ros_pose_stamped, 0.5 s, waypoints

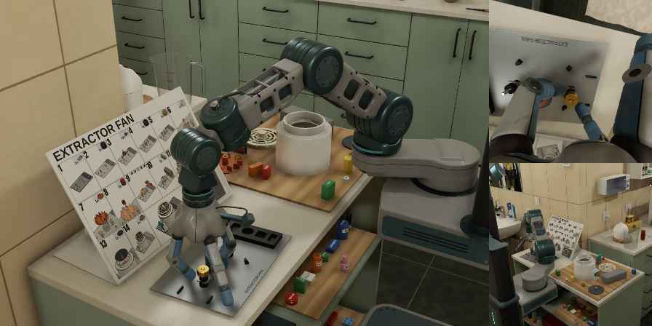R 394 519 48, 0 0 -100, 55 83 0, 31, tips 0 -25 157, 124 0 138, 0 25 157, -124 0 139. Base. Camera -175 1287 797, 46 -75 -47, -86 -51 -1
pose: {position: {x: 0.3940, y: 0.5193, z: 0.0480}, orientation: {x: -0.289, y: -0.957, z: -0.001, w: 0.002}}
gripper: {position: 0.0311}
thumb: {thumb_x: 0.0000, thumb_y: -0.0254, thumb_z: 0.1570}
index: {index_x: 0.1236, index_y: 0.0000, index_z: 0.1385}
middle: {middle_x: 0.0000, middle_y: 0.0248, middle_z: 0.1570}
ring: {ring_x: -0.1236, ring_y: 0.0000, ring_z: 0.1385}
base: {forward: 0.0000, left: 0.0000, turn_left: 0.000}

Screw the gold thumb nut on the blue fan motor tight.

pose: {position: {x: 0.3938, y: 0.5190, z: 0.0484}, orientation: {x: -0.291, y: -0.957, z: -0.001, w: 0.002}}
gripper: {position: 0.0069}
thumb: {thumb_x: 0.0000, thumb_y: -0.0161, thumb_z: 0.1555}
middle: {middle_x: 0.0000, middle_y: 0.0136, middle_z: 0.1546}
ring: {ring_x: -0.1226, ring_y: 0.0000, ring_z: 0.1395}
base: {forward: -0.0002, left: 0.0000, turn_left: 0.001}
